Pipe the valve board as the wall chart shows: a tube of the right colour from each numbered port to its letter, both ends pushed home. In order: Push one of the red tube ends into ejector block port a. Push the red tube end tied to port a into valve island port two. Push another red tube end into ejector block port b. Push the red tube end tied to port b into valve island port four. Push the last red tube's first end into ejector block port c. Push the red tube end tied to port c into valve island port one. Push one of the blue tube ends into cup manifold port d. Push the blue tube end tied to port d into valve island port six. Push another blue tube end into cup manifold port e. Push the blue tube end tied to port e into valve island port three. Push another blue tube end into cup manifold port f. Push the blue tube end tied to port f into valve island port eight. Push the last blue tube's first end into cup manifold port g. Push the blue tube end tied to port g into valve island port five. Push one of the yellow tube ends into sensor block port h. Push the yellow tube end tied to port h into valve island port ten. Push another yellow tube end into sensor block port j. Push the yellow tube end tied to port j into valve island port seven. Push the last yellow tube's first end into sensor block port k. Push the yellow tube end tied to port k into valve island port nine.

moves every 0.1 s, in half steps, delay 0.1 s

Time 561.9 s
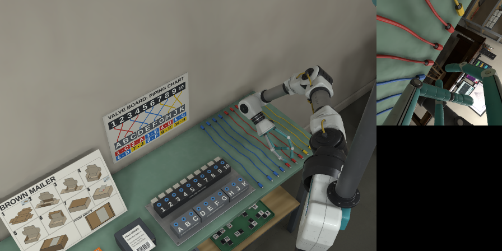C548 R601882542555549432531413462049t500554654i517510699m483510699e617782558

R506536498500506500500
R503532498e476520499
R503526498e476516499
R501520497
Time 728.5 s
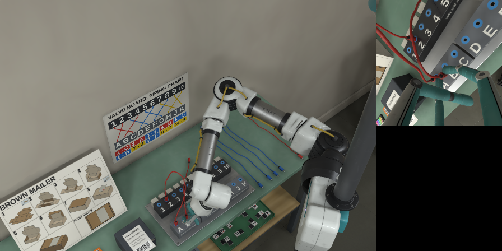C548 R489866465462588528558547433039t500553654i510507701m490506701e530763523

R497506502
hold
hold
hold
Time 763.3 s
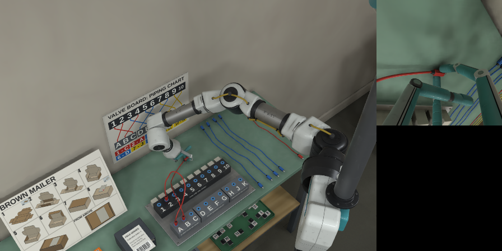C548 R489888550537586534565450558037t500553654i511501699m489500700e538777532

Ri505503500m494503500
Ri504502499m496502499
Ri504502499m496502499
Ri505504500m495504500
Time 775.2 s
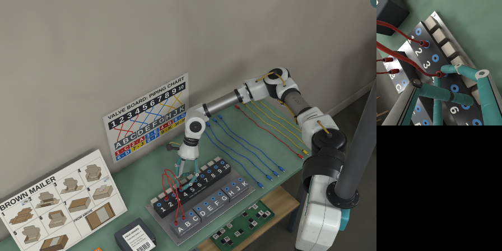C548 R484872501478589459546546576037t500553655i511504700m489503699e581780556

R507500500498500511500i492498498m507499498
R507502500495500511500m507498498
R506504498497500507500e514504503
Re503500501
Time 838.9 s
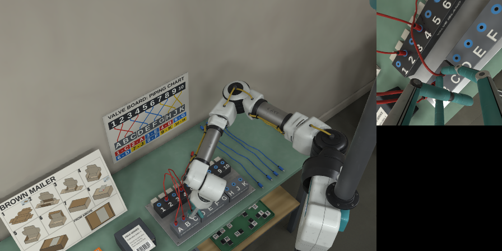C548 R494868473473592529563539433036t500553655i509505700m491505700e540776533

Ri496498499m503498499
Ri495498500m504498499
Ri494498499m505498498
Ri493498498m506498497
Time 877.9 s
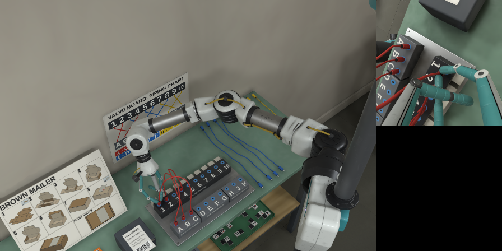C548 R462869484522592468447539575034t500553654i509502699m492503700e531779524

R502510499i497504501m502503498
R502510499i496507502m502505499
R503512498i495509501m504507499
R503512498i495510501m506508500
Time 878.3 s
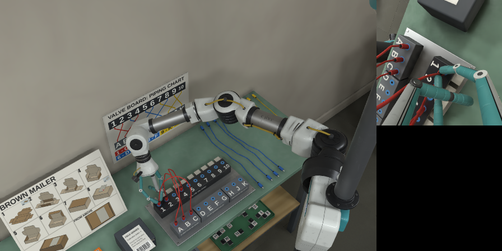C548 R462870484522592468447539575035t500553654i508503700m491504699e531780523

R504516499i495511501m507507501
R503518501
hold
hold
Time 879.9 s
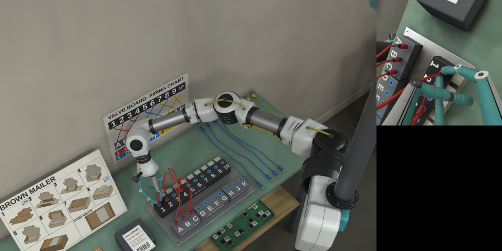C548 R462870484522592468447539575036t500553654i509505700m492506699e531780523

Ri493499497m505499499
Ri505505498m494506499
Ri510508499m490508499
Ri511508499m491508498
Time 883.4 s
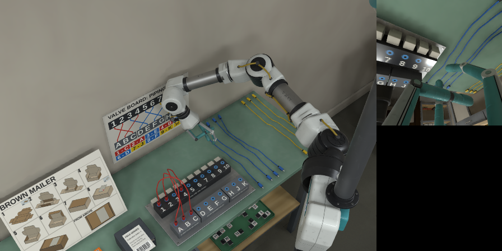C548 R516855546551586497572459556049t500553654i517510700m483510700e562758549

R606512501517586475500
R608516493511590469500e576548531
R609520480504594459500e568558527
R609526469497596452500e568564522
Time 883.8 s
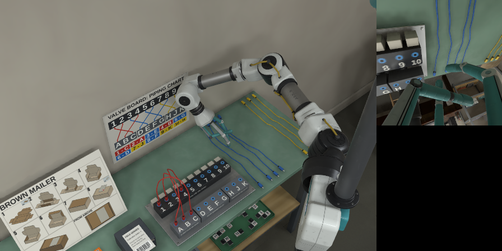C548 R535857545557579476582444511049t500553654i517510700m483510700e574762554

R608534453494594444500e559562516
R608542438496588440500e571564513
R602550423501576444500e570556511
R592556415504560452500e572552507
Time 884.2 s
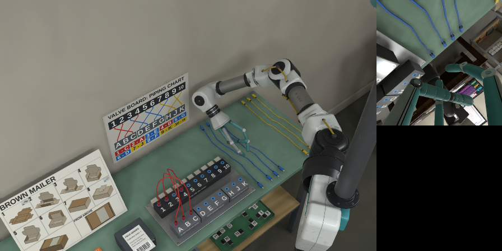C548 R553862535557559443555421474049t500553654i517510700m483510700e586772558

R576564416504540466500e557548503
R560568427503524479500
R541568442
R527564458
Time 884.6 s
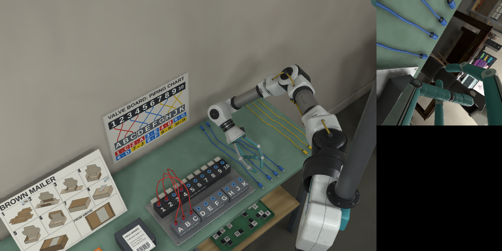C548 R566874520553549431530413461049t500553654i517510700m483510700e597781559

R516556470502502499500
R511544481
R507528488
hold
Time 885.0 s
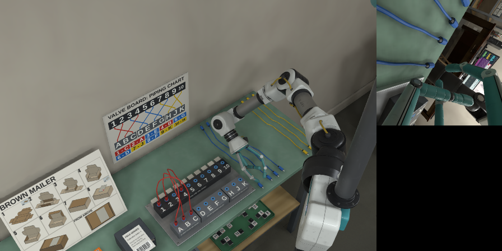C548 R568882516553549431529413461049t500553654i517510700m483510700e595784558

hold
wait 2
R501504497498502501500
R499512496498504501500
R499520496498506501500
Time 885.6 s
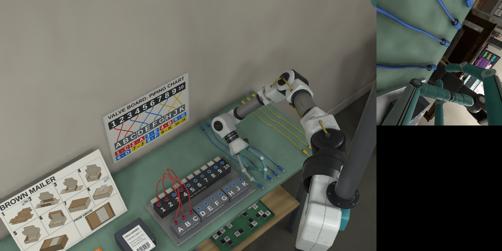C548 R568884516552549430529413461049t500553654i517510700m483510700e595786558

R499524496500506500500
R501524494
R502522496
R502518496501502502500
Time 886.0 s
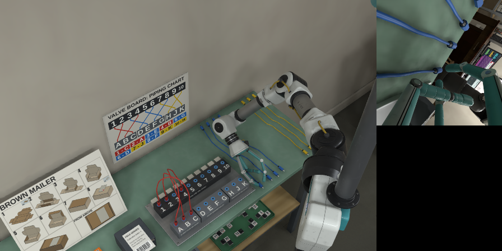C548 R568887516550548429528413461049t500553654i517510700m483510700e594788557

R501512497
R501506497
hold
hold
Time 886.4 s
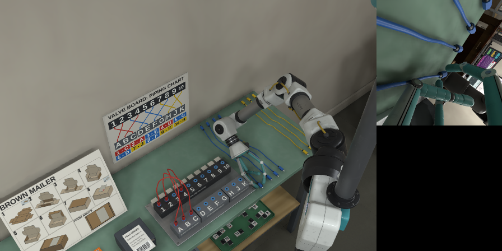C548 R568890516549549428529413460050t500554653i517510700m483510700e594789557

hold
hold
hold
hold
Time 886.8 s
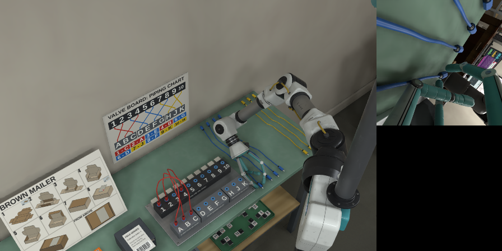C548 R568890516549550428529413460050t500555653i517510700m483510700e594789557

Ri496497501m505497501
hold
Ri495497500m506497500
Ri493496499m506496499
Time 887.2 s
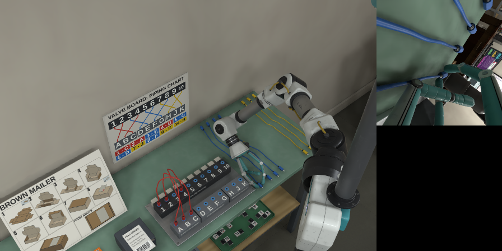C548 R568890516549550428529413459044t500555653i514508700m487507701e594789557

Rm507496498
Ri493496499m507495498
Ri493496499m508495498
Ri492495498
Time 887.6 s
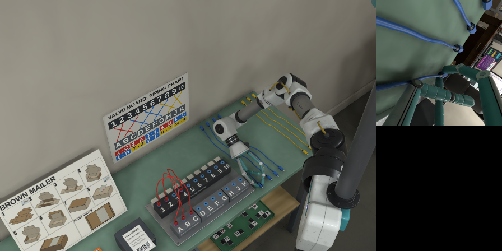C548 R568890516549549428529413460040t500554653i511507701m489506700e594789557

Ri491494497m509494497
Ri490494496m510494496
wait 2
R498484501i491495497m509495497
R493464507502498499500m508496497
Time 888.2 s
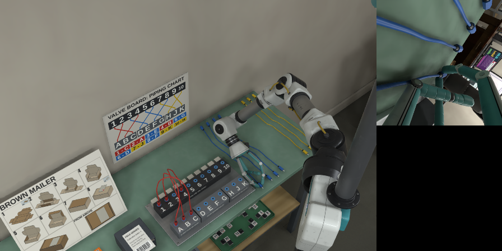C548 R568890516549549428529413460039t500554654i511505701m489505700e594789557

R484438515506498501500
R475420524509498503500i491499497m508501498
R460410534516496509500
R445406544522496514500i491498497
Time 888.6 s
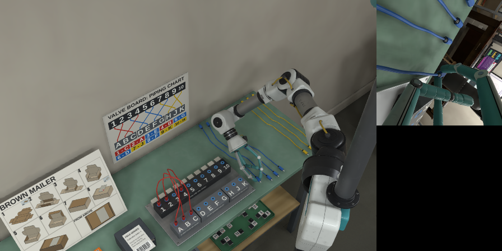C548 R565881519549552430530415457038t500554654i511503700m489503700e596785558

R428408548527494518500
R417412545529494522500
R409420534534492526500
R405428520539492530500
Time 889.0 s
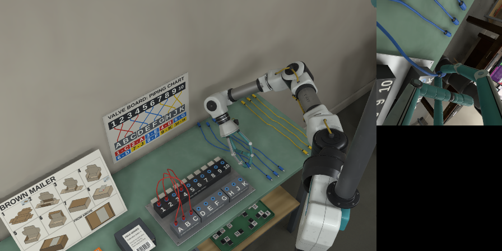C548 R552867528544568441541426446038t500554654i511503700m489504700e599776559

R406438500544492533500
R410448480545494535500
R414458456547494538500e496460501
R416466435545494540500
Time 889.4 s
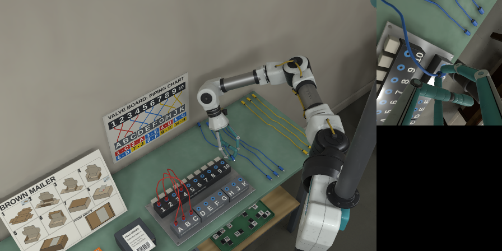C548 R535858529532587462555451433038t500554654i511503700m489504700e598770560

R424474414546494541500
R434482400545494540500
R446488389545494542500
R455494381545494542500
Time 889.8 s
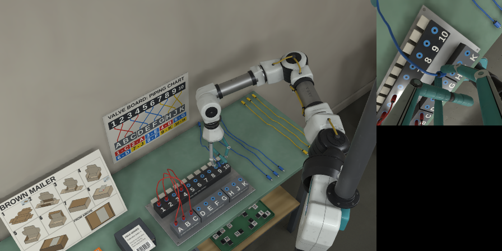C548 R521855518511599489565485426038t500554654i511503700m489504700e594764559

R463500376545494542500e402470476
R467504371544494541500e369468462
R473508369541496540500e339472439
R478512368538498539500
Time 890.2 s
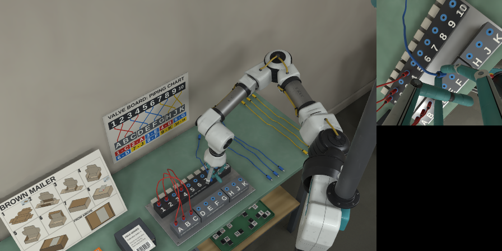C548 R512856496484597519567525430038t500554654i511503700m489504700e570758552

R484516371532498534500
R486520382528500527500
R484530410517500518500
R480540444509500511500e425534434
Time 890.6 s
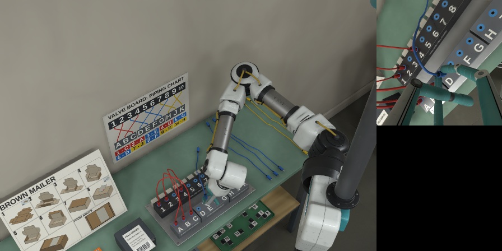C548 R508858479469589533562546436038t500554654i511503700m489504700e546759538

R479546483
R478544507
R481538518500500500500
R485530517
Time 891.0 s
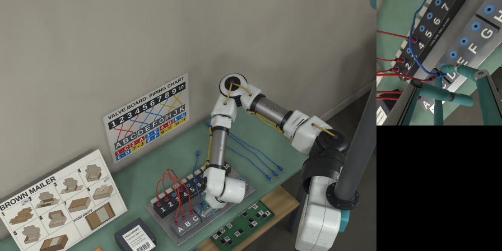C548 R504867477466587536561549438038t500554654i511503700m489504700e536765530

hold
R497506502
hold
hold
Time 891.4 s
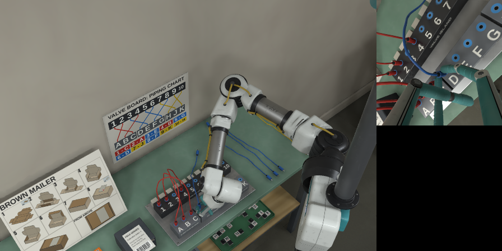C548 R503869478466587536561549438038t500554654i511503700m489504700e537766531

hold
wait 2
R502500499504500507500
R502502499506500513500
R503504501508500519500
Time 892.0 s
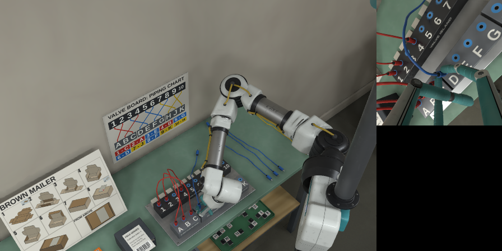C548 R502869478466587536560550438038t500554654i511503700m489504700e537767531

R502502499506500520500
R502504499506500516500
R501506497
R503508498e496500498
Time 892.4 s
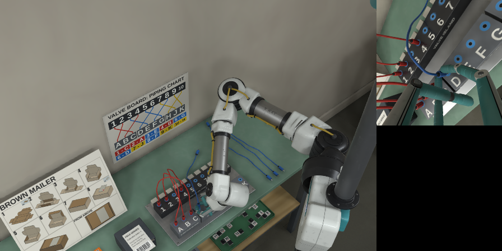C548 R502870479456581539554558440038t500554654i511503700m489504700e535770528

R503508498
R502506499
R501506497
hold
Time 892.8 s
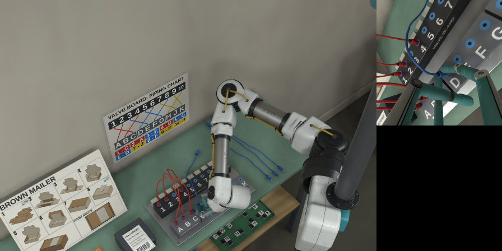C548 R502871479456580540554559440038t500554654i511503700m489504700e534770528

hold
hold
Rm508499498
R502502496i491498497
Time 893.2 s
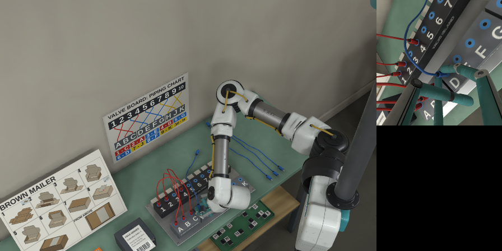C548 R502872479456580540554559440037t500554654i511502700m489504700e534770528

Ri491497497m508498497
hold
R502500499
Rm508499498
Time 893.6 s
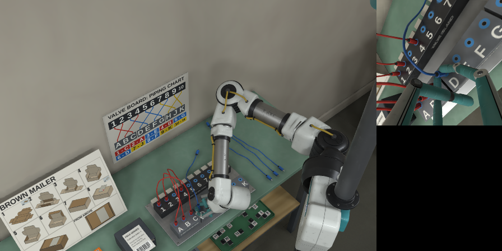C548 R502872479456581540554559440037t500554654i510500699m489502700e534770527

hold
hold
Ri495503500m504503500
Ri491506500m511503499
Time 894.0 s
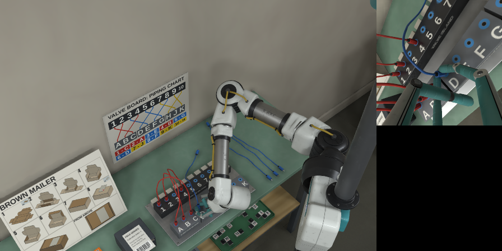C548 R502872479456581540554559440037t500554654i510500699m489502700e534771527

Ri487508500m516504498
Ri484507498m519504497
R501500497i480504496m521503495
Ri477501493m522501493
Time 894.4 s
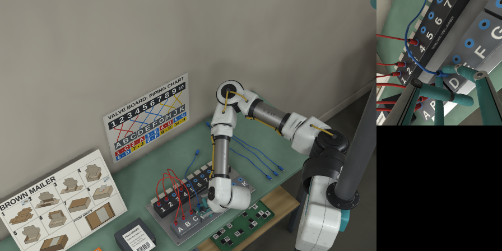C548 R502872479456580540554559440038t500554654i511506702m491506702e534770528

Ri478500493
hold
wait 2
R499502496
R501504494
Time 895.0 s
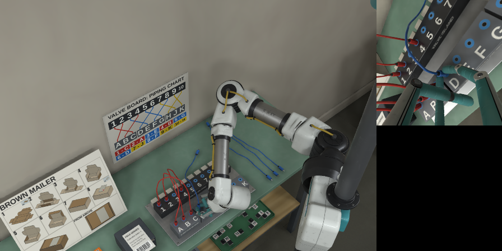C548 R502872479456580540554559440038t500554654i511507702m491506702e534770527

hold
hold
hold
hold
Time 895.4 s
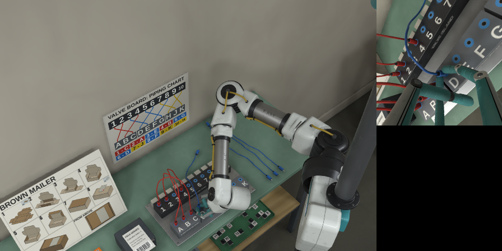C548 R502872479456580540554559440038t500554654i511506702m491506702e533771527

hold
Ri503502500m493504500
Ri505503500m491505500
Ri506504500m491506500
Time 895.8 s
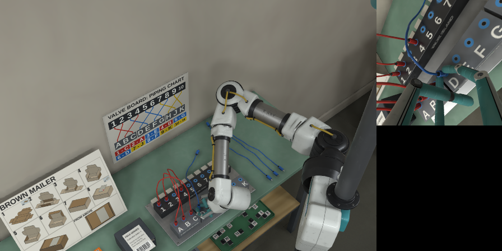C548 R502873478456580540554559440041t500554654i512507702m489508701e533771527

R499500498m495502500
R501498497i500500499m501499499
Ri499499498m503497499
hold
Rm501499499
Ri500500499
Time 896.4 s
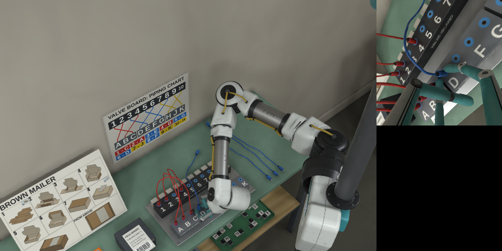C548 R502873478456581540554559440046t500554654i515508699m485509700e533771527

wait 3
R498490501494500492500
R497482502489500483500
R494476506485500477500
R494476506483498475500
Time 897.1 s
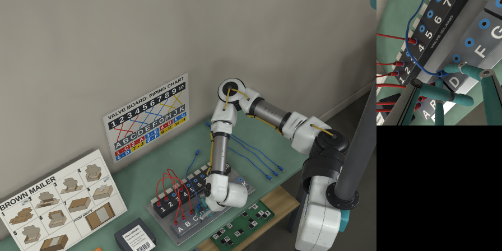C548 R502871479462585536558552438046t500554654i515509699m485509700e537768531

R493478504486498478500
R494480502487500480500
R497486499491500487500
hold
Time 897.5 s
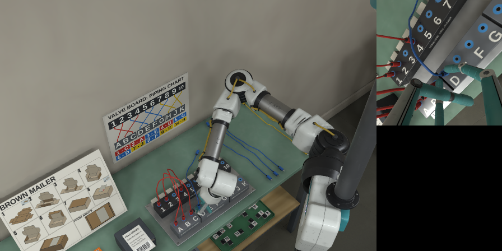C548 R502869479473592529564540434046t500554654i515508699m485509700e542764536

R501496497
hold
hold
Ri493496500m508495500
hold
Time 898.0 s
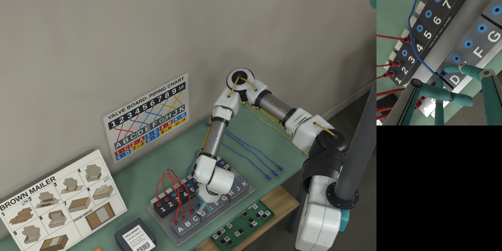C548 R502868479473592528564539434046t500554654i515508699m485509700e543764536

hold
hold
Ri497499500m502499499
Ri496499500m503499499
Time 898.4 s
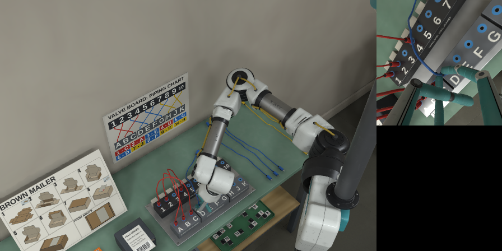C548 R502868479473592528564539434036t500554654i509505700m491505700e543764536

Ri494498499m504499498
Ri493498498m505499498
Ri493498497m506499497
Ri492499496m507499497
